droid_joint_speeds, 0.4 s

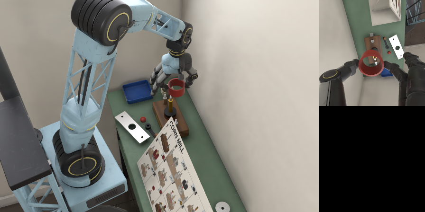R joints 6 13 29 124 -9 45 -129, 533 167 289, 1 1 -100, -92 40 -1, 63, tips 0 -46 176, 30 95 177, 0 40 178, -30 95 176. Torso joints 541. Camera -52 -772 1482, 30 56 -77, 88 -48 -1

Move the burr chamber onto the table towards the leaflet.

[0.14, 0.07, -0.24, 0.15, 0.01, -0.23, 0.36, 0.69, 0.000, 0.000, 0.000, 0.000, 0.000, 0.000, 0.000, 0.000, 0.000, 0.000, 0.000, 0.000, 0.000]
